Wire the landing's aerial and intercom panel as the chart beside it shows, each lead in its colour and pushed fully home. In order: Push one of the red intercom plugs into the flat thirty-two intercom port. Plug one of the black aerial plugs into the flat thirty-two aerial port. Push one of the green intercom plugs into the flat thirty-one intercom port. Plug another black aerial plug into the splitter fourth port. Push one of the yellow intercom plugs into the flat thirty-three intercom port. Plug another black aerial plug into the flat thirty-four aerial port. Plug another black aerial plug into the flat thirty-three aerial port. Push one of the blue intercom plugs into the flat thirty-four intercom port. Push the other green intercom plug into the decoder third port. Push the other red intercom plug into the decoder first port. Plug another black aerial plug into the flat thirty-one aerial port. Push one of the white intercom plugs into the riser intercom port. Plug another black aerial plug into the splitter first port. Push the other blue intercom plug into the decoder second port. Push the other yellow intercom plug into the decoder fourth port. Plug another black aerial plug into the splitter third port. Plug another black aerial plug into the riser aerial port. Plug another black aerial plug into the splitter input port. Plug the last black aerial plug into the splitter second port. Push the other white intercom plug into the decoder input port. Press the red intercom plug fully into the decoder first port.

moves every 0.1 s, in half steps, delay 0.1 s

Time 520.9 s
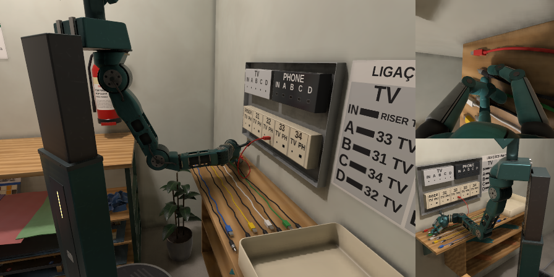C517 R537619543530564571475577441023t500529607i513507652m486508652e451593483

R504510502i505503498m500500502
R504498502i509505498m497502500
R504482502i509505498m494504498
R504468502m491505499
R502460499i498499501m498501499
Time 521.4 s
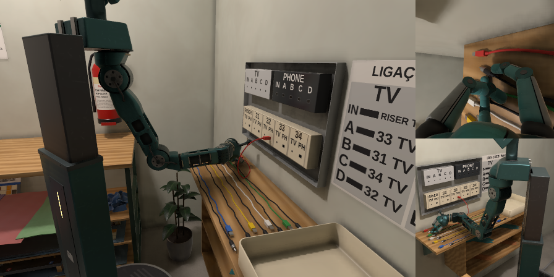C517 R538616544530565570474576441033t500529607i522512649m483510651e451594483

R499472498i495497503m501499501
R500488500i493496503
Ri496498502
hold
hold
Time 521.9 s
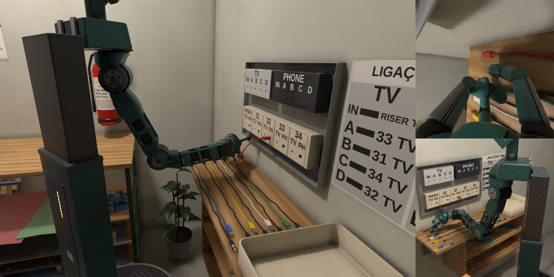C517 R538612544530564570475576441028t500530607i516509653m484509652e451593483

hold
hold
hold
Rm501500500
hold
hold
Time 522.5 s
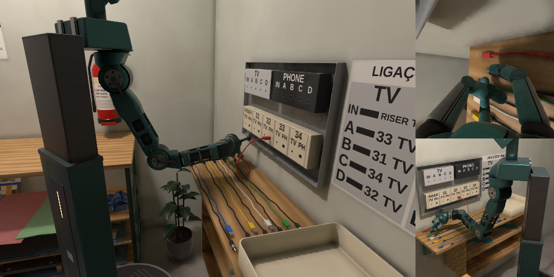C517 R538612543530564570475577441028t500529607i516509653m484509652e451593483

hold
hold
hold
R500516493500490500500
R499532488500482500500
R498540491
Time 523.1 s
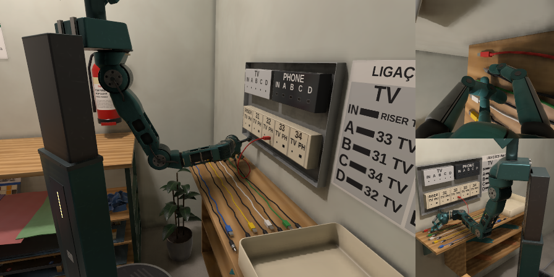C517 R538615542525564572479577439027t500529607i516509653m485509652e454592482

R499536498500494500500
R498524501
hold
Rm498501501
Ri503501502m497502502
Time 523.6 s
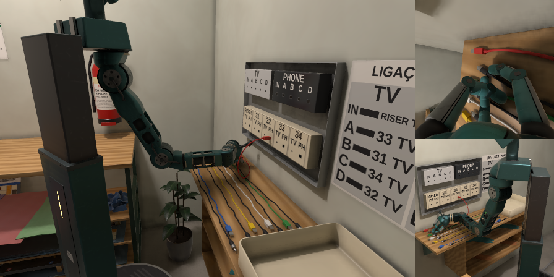C517 R537619542524564573481577439025t500530607i514508652m486508652e455591482

Ri492496500m509495499
Ri484491492m516491492
hold
Ri492496495m509495494
Ri493498496
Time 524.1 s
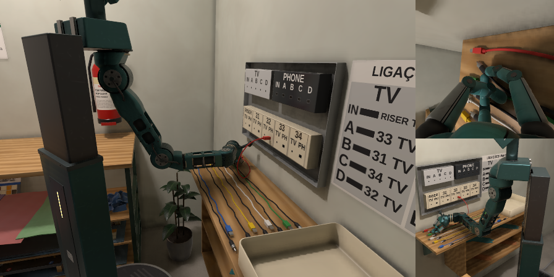C517 R537619542523564573480577439016t500529607i509505651m491505650e455592482

Ri493498496
Rt500500498i494499497
Ri494499497
Ri495499497
Ri495499498m507495496
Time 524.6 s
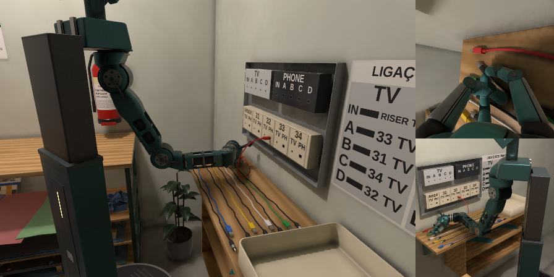C517 R537619542523564573480577439017t500529605i509505650m492505650e455592482

hold
hold
R500500500
R499494498
R498484497
R495476496t500500502
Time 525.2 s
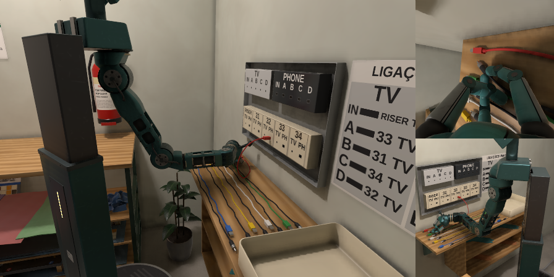C517 R537619542523564573480577439017t500529605i510506651m492505650e455592482

R486470495t500500499
R479470496
R474472495t500500499
R472480493
R481488494t500500501
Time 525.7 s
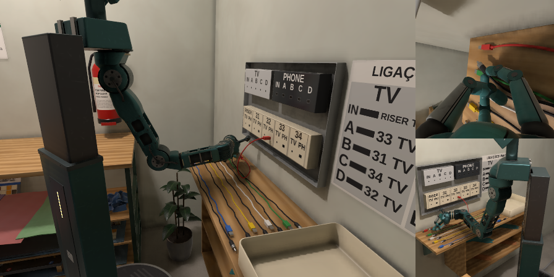C517 R533611540523564573480576439017t500529604i510506651m492505650e449594481

hold
hold
hold
hold
Rt500500501i489494494m510494493
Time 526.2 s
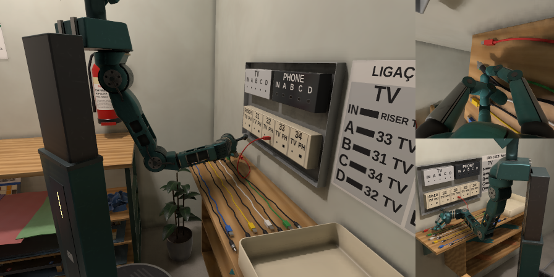C517 R531611540523564573480577439017t500529605i510506651m492505650e449594481

Rt500500499i482490488m516490488
hold
hold
Ri484491489
Rt500500501
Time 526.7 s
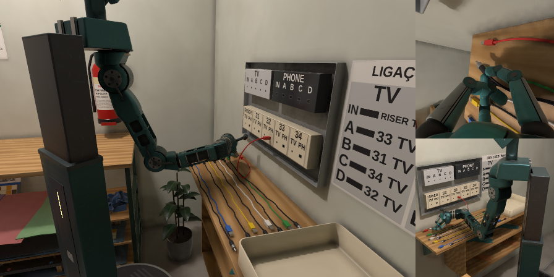C517 R531611540523564573480577439016t500529605i509505650m492505650e449594481

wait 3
R484486489493500500500
R469470476486502501500
R465450454480508500500
R469438436479516498500
R483430420479528496500
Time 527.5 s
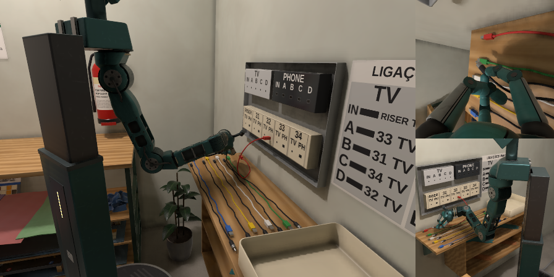C517 R525603533526572565478570432016t500529605i509505650m492505650e444596479

R497430412482536493500
R509430408486542491500
R516432408488546491500
R523434410492548489500
R530436413495550486500
